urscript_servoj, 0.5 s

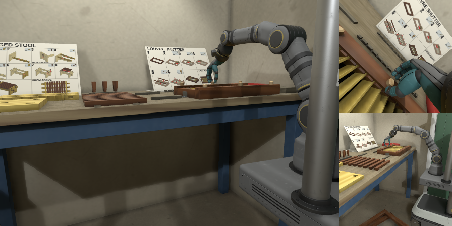R joints -1 26 3 61 1 56 -3, 617 43 861, 0 1 -100, 99 10 0, 31, tips 12 17 105, 18 61 105, 3 61 105. Torso joints 255. Base. Camera -389 582 893, 94 -29 -17, -30 -95 -2
servoj([-0.0105, 0.4545, 0.0463, 1.0568, 0.0228, 0.9856, -0.0597])
rq_move(156)
set_thumb([0.012, 0.017, 0.105])
set_index([0.018, 0.061, 0.105])
set_middle([0.003, 0.061, 0.105])
set_torso([0.255])
set_base([0.000, 0.000, 0.0000])

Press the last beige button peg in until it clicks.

servoj([0.0364, 0.4854, 0.0356, 0.9391, 0.0396, 1.0737, -0.0820])
set_thumb([0.013, 0.018, 0.105])
set_base([0.000, 0.000, 0.0005])
